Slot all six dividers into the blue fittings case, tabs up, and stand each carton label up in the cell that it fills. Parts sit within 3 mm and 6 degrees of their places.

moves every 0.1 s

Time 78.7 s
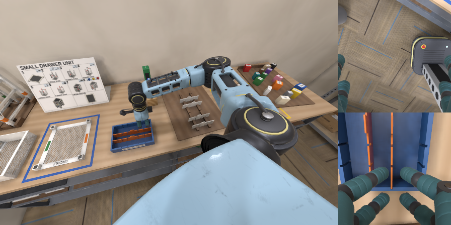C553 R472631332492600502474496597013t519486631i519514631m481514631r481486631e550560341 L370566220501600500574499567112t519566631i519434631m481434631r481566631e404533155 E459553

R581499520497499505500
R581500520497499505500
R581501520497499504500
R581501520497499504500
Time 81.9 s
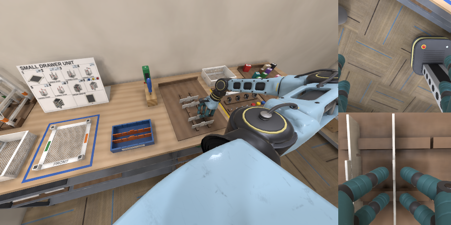C553 R555642354472596491472501596013t519486631i519514631m481514631r481486631e606550304 L370566220500600500574500567112t519566631i519434631m481434631r481566631e403533155 E459553

hold
R501500498
hold
hold
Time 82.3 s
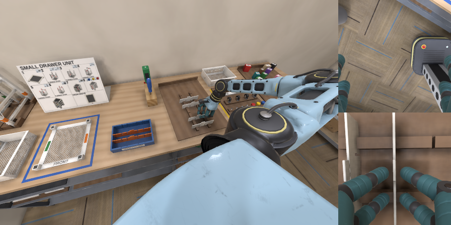C553 R555643354472596491472500596013t519486631i519514631m481514631r481486631e606550305 L370566220500600500574500567112t519566631i519434631m481434631r481566631e404533155 E459553

Rt500505500i500495500m500495500r500506500
hold
Rt500505500i500495500m500495500r500506500
Rt500505500i500494500m500495500r500506500
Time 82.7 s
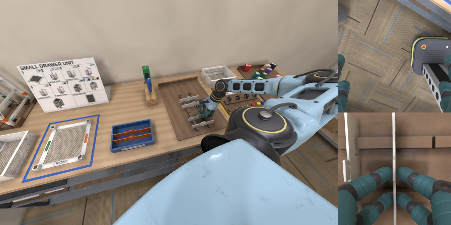C553 R555643354472596491472500596004t519490631i519510631m481510631r481491632e606550304 L370566220500600500574500567112t519566631i519434631m481434631r481566631e403533155 E459553

Rt500505500i500495500m500495500r500505500
Rt500501499i500498499m500498499r500503499
Rt500507496i500489494m500489494r500512493
Rt500513493i500479488m500479488r500521487
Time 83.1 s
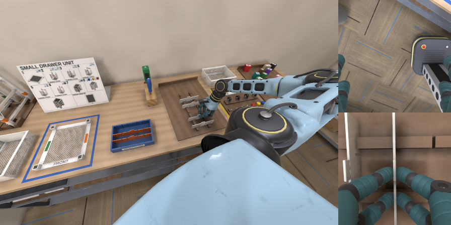C553 R555643354472596491472500596000t519493631i519508631m481508631r481493631e606550304 L370566220500600500574500567112t519566631i519434631m481434631r481566631e403533155 E459553

Rt500517491i500474484m500474484r500526483
Rr500525484
Ri500476485r500525485
Rt500515492
R500493499
R500482499
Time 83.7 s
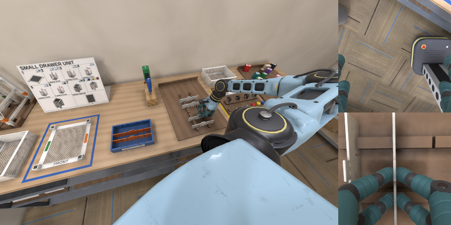C553 R555642354472596491472500596000t519494630i519507630m481507630r481494631e606549304 L370566220500600500574500567112t519566631i519434631m481434631r481566631e403533155 E459553

R490470497500495500500
R472462493500486500500
R452465488500476500500
R435475484500469500500
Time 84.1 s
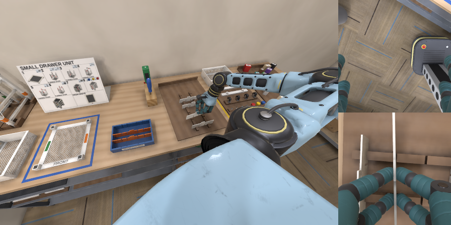C553 R547632352474596488460500591000t519494630i519507630m481507630r481494631e606549304 L370566220500600500574500567112t519566631i519434631m481434631r481566631e403533155 E459553

R426487481500465500500
R422495480499463501500
R421498479499462501500
R421499479500462501500
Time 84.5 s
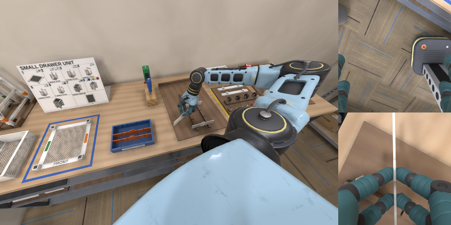C553 R522628346481596478425501567000t519494630i519507630m481507630r481494631e595552320 L370566220500600500574500567112t519566631i519434631m481434631r481566631e404533155 E459553

R421499479500462501500e436515551
R421499479500462501500e428512546
R421499479500462501500e421510539
R421499479500463501500e413509531
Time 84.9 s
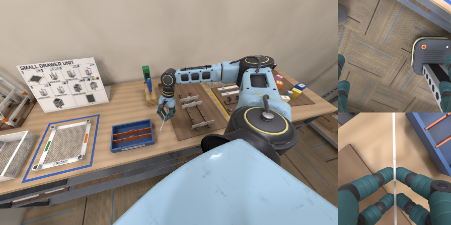C553 R499628339491596472405501533000t519494630i519507630m481507630r481494631e571557337 L370566220500600500574500567112t519566631i519434631m481434631r481566631e404533155 E459553

R422502479500463501500e411509521
R425506480500464501500
R438512483500471501500
R459518488500481501500
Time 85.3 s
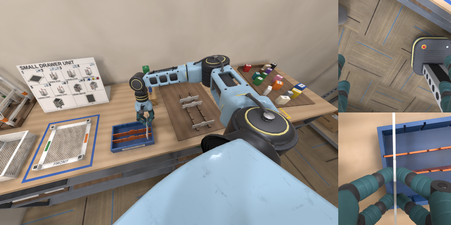C553 R470630332506595470401501486000t519494630i519507630m481507630r481494631e542560342 L370566220500600500574500567112t519566631i519434631m481434631r481566631e404533155 E459553

R480518493501490501500
hold
R500505500
hold
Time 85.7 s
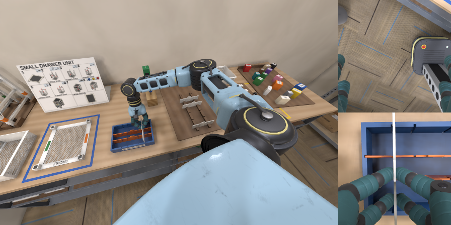C553 R465635330508596471403501477000t519494630i519507630m481507630r481494631e535563341 L370566220500600500574500567112t519566631i519434631m481434631r481566631e404533155 E459553

R501500500500500501500
hold
hold
hold
hold
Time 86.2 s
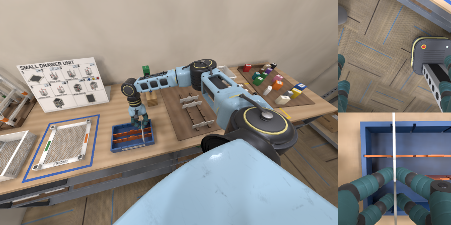C553 R465635330507596471403500477000t519494630i519507630m481507630r481494631e535563341 L370566220500600500574500567112t519566631i519434631m481434631r481566631e404533155 E459553

R502500500
hold
R502500500
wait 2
R502500500
R502503501499501500500
R502504501
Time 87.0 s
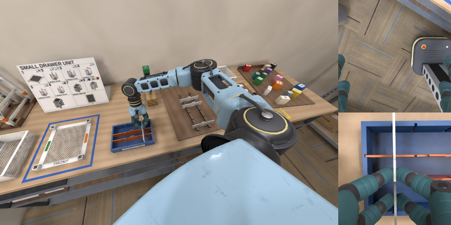C553 R465635330507596471403500477000t519494630i519507630m481507630r481494631e536563341 L370566220500600500574500567112t519566631i519434631m481434631r481566631e404533155 E459553

R504504501
R505502501
R506502501
R505502502499500500500
